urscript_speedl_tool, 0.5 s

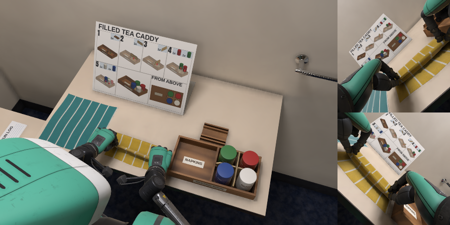R -39 1032 505, 12 93 35, 7 -36 93, 0, tips 16 37 125, 25 48 125, 7 49 126, -10 43 56, -22 42 51. L -214 1033 572, 11 93 35, -47 36 -81, 0, tips 15 -39 126, 25 -49 126, 6 -50 125, -11 -43 56, -22 -42 51. Base. Camera 1072, 0 82 57, 100 0 0

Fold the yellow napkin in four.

speedl(in_tool([-0.009, 0.034, 0.010, 0.00, 0.00, 0.00]), a=5) # right
rq_move(254) # right
set_thumb([0.000, 0.000, 0.000]) # right
set_index([0.000, 0.000, 0.000]) # right
set_middle([0.000, 0.000, 0.000]) # right
set_ring([0.000, 0.000, 0.000]) # right
set_little([0.000, 0.000, 0.000]) # right
speedl(in_tool([-0.009, -0.038, 0.011, 0.00, 0.00, 0.00]), a=5) # left
rq_move(255) # left
set_thumb([0.000, 0.000, 0.000]) # left
set_index([0.000, 0.000, 0.000]) # left
set_middle([0.000, 0.000, 0.000]) # left
set_ring([0.000, 0.000, 0.000]) # left
set_little([0.000, 0.000, 0.000]) # left
set_base([0.000, 0.000, 0.000])
